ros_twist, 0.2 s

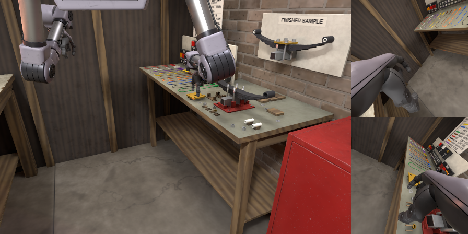R 345 -338 970, 2 1 -100, 100 4 2, 45, tips 15 6 125, 24 89 126, 5 44 74, -11 40 66, -27 38 59. L 441 299 1143, 0 0 -100, -100 1 0, 38, tips 15 -10 115, 24 -82 117, 5 -43 74, -11 -40 66, -27 -38 59. Base. Camera -801 -149 1353, 91 -6 -41, -7 -100 -1

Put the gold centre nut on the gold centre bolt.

right_twist: {linear: {x: -0.014, y: -0.110, z: -0.063}, angular: {x: -0.18, y: -0.02, z: 0.21}}
right_gripper: {position: 0.034}
right_thumb: {thumb_x: 0.000, thumb_y: 0.015, thumb_z: 0.000}
right_index: {index_x: -0.001, index_y: -0.017, index_z: 0.000}
right_middle: {middle_x: 0.000, middle_y: 0.000, middle_z: 0.000}
right_ring: {ring_x: 0.000, ring_y: 0.000, ring_z: 0.000}
right_little: {little_x: 0.000, little_y: 0.000, little_z: 0.000}
left_twist: {linear: {x: 0.000, y: 0.000, z: 0.000}, angular: {x: 0.00, y: 0.00, z: 0.00}}
left_gripper: {position: 0.038}
left_thumb: {thumb_x: 0.000, thumb_y: 0.000, thumb_z: 0.000}
left_index: {index_x: 0.000, index_y: 0.000, index_z: 0.000}
left_middle: {middle_x: 0.000, middle_y: 0.000, middle_z: 0.000}
left_ring: {ring_x: 0.000, ring_y: 0.000, ring_z: 0.000}
left_little: {little_x: 0.000, little_y: 0.000, little_z: 0.000}
cmd_vel: {linear: {x: 0.000, y: 0.000}, angular: {z: 0.00}}
